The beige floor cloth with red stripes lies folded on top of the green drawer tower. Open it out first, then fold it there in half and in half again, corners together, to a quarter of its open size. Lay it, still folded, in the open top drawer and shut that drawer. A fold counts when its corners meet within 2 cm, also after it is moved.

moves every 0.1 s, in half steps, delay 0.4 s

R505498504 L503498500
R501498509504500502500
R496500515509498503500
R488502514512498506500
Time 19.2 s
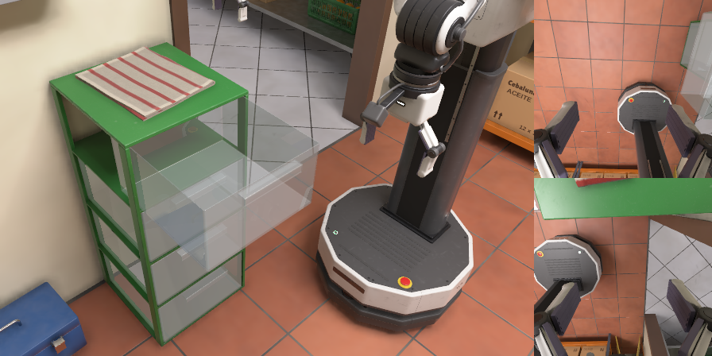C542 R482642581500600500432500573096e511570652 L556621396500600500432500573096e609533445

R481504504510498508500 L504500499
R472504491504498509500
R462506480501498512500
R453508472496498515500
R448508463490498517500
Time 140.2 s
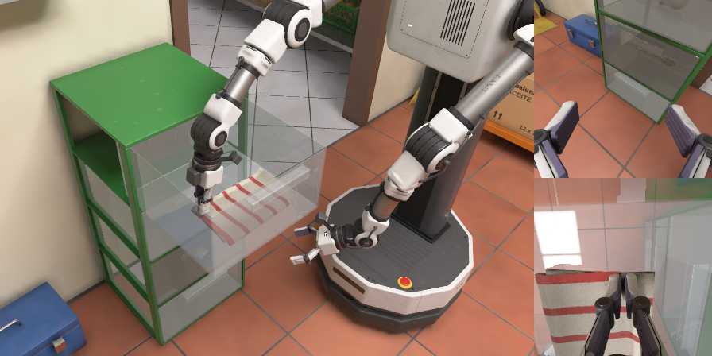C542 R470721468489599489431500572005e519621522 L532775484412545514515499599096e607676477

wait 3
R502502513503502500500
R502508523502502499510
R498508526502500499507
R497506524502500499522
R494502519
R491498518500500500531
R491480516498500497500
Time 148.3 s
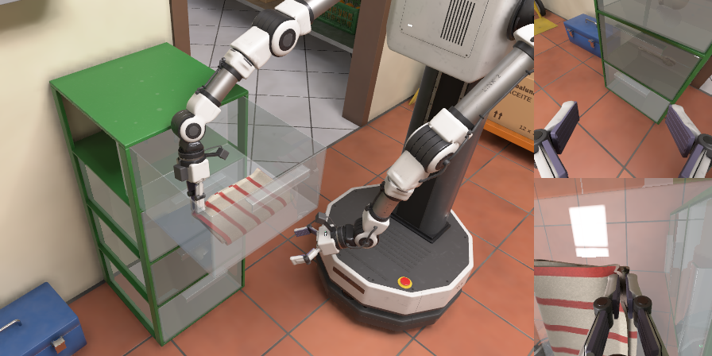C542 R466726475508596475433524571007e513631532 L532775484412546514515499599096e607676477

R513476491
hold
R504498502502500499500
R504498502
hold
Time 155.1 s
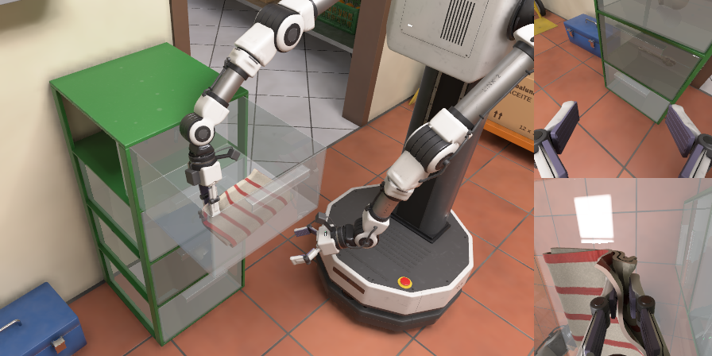C542 R476725470515596476434528570012e515627528 L532775484412546514515499599096e607676477

R509482499
R510474498499500498500
R512470496497500495500
R513468498491500491500
R513470498489500491500
hold
R506492501
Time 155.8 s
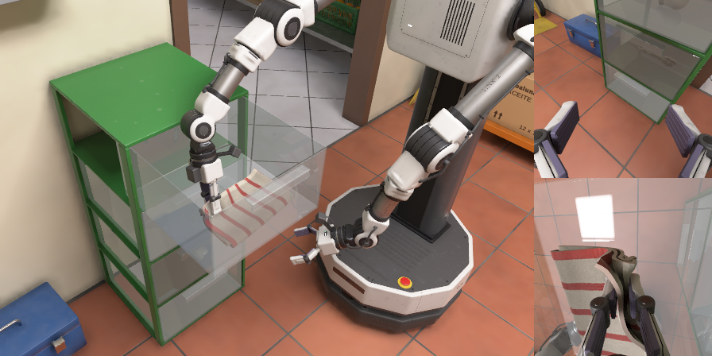C542 R477721470516595475434529570012e514621527 L532775484412545514515499599096e607676477

hold
R503496500499500498500
hold
hold
hold
R506492501
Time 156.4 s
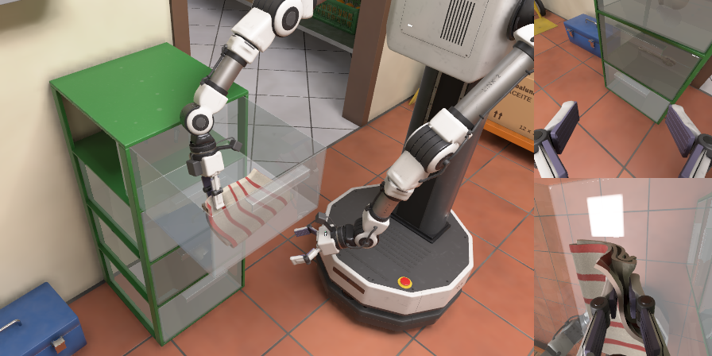C542 R478717469520593471436535568012e513617528 L532775484412546514515499599096e607676477

R510488498499500498510
R512486496499500498505
R512486496499500498511
hold
hold
hold
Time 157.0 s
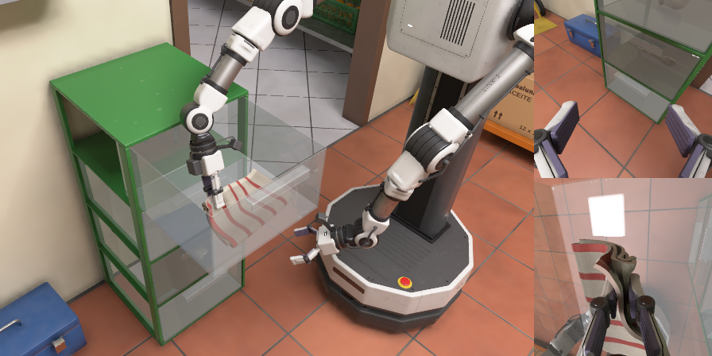C542 R479716469521593470436536568019e513615527 L532775484412546514515499599096e607676477

hold
hold
hold
hold
hold
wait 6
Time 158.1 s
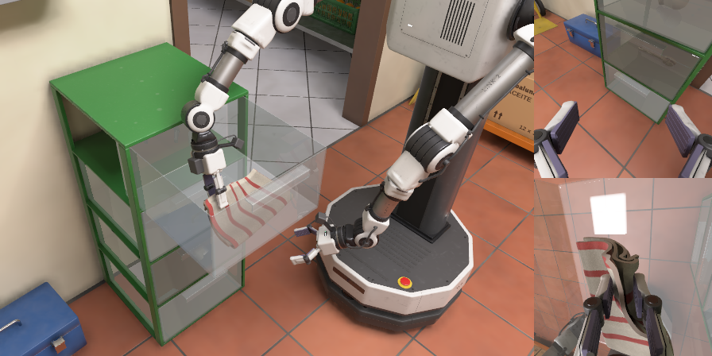C542 R480715468521593470436537568023e513614527 L532775484412546514515499599096e607676477

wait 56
R503498500500500500507
hold
hold
hold
hold
hold
hold
hold
hold
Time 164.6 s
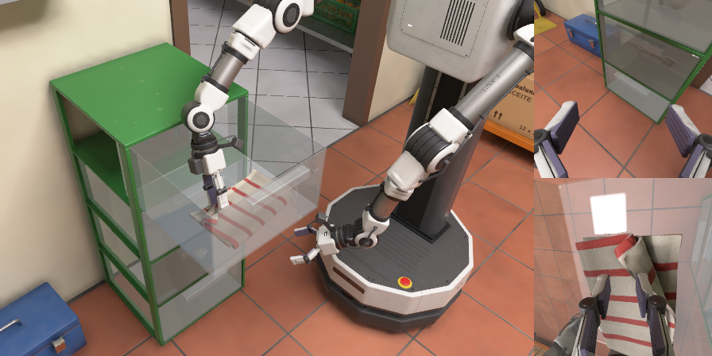C542 R480715468522593470436537568030e513614527 L532775484412546514515499599096e607676477

R490506514500496503503
R476514524502494506505
R468520532503494508500
R467522530503496508500
R473524528502496506500
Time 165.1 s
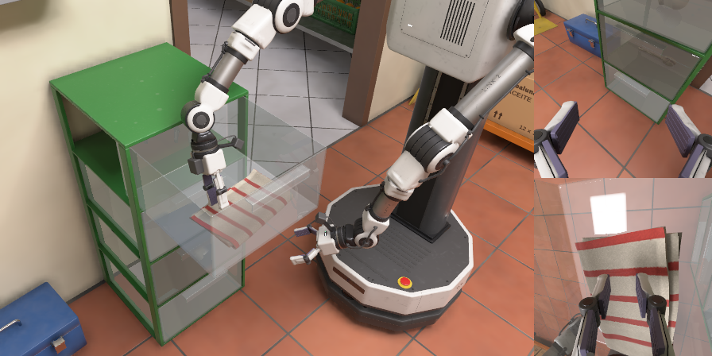C542 R480715468521593470436537568031e513615527 L532775484412546514515499599096e607676477

R477524523502496506500
R488526514
R499528506
R507524500500500503500
R508518497
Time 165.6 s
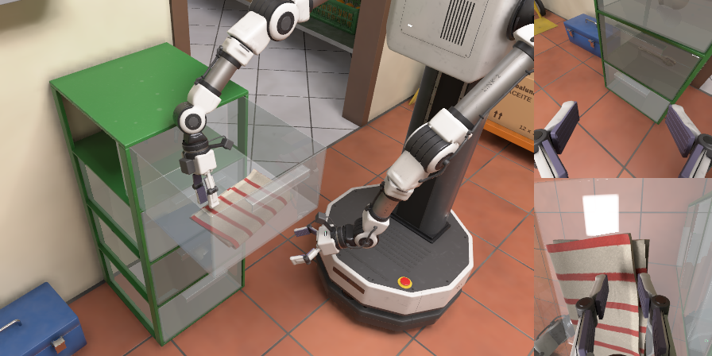C542 R472720475518594472431532565035e511622531 L532775484412546514515499599096e607676477

R506510498
hold
R506504501
hold
hold
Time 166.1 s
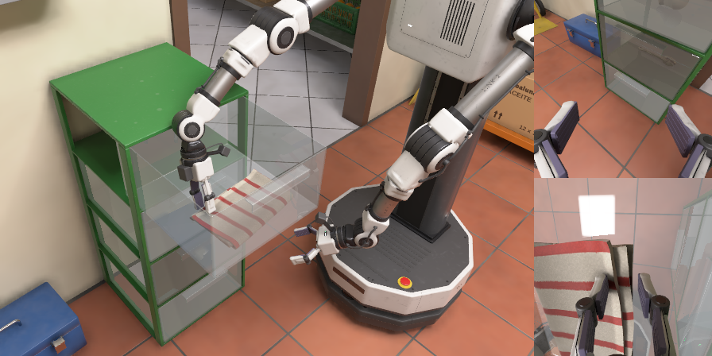C542 R470727476516595473430530565036e512632533 L532774484412545514515500599096e607676477

R509504499499500498494
R509506496498500497489
R511506495
R512508496498500501500
R512502496507500510500
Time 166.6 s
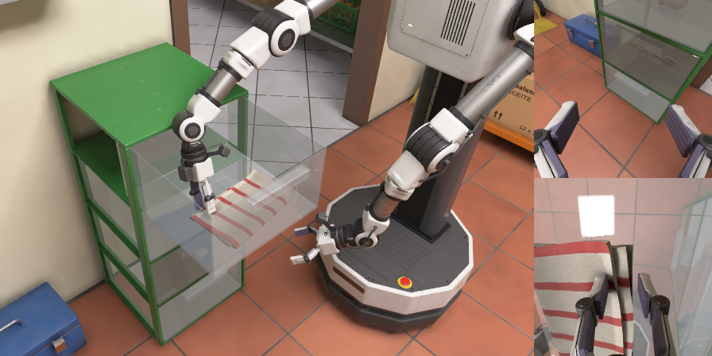C542 R470727476516595473430530565036e512632533 L532774484412545514515499599096e607676477

R513498498518500519495
R512494496524500524500
R512492496524500527492
R512492496518500522500
R510492498512500514493
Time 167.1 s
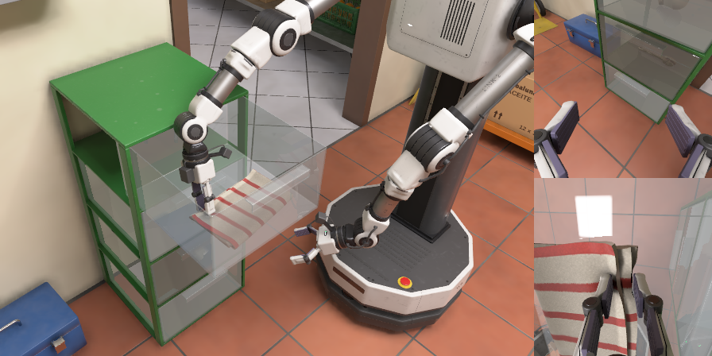C542 R471727474511597478428523566021e514629530 L532775484412546514515499599096e607676477

R510492498506500505493
R509492499503500500495
R506490498500500500495
R504490499500500500495
hold
